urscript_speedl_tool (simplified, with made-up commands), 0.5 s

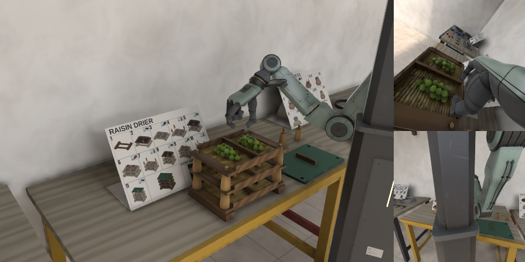R 169 542 1252, -7 99 -13, -86 -13 -50, 34, tips 20 20 134, 21 93 135, 8 52 89, -13 49 79. Base. Camera 782, 0 41 91, 100 -1 0

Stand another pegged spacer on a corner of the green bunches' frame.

speedl(in_tool([-0.042, 0.012, 0.001, 0.01, -0.02, 0.13]), a=5)
rq_move(180)
set_thumb([0.001, 0.000, -0.002])
set_index([0.000, 0.000, 0.000])
set_middle([0.000, 0.000, 0.000])
set_ring([0.000, 0.000, 0.000])
set_base([0.000, 0.000, 0.000])
